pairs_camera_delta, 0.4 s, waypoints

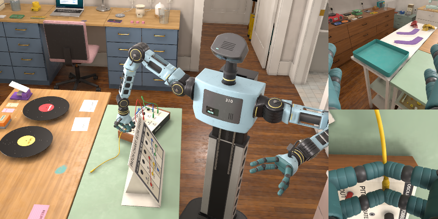R -232 131 2178, 0 82 57, -90 -25 36, 0, tips 19 -5 108, 19 6 108, -19 5 107, -19 -5 106. L 364 242 1306, -82 42 -40, -57 -46 68, 112, tips 19 66 131, 19 -66 131, -19 -66 131, -19 66 131. Base. Camera 1374, 2 -84 -54

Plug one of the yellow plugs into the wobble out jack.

R: position x=+7 y=+4 z=+9 rotation rx=+9.7 ry=+4.8 rz=-3.0 thumb thumb_x=+0 thumb_y=+9 thumb_z=-7 index index_x=+0 index_y=-14 index_z=-12 middle middle_x=+0 middle_y=-11 middle_z=-10 ring ring_x=+0 ring_y=+11 ring_z=-9 | L: position x=-1 y=+0 z=-1 rotation rx=+0.1 ry=+0.0 rz=+0.1 | base forward=+0 left=+0 turn_left=+0.0
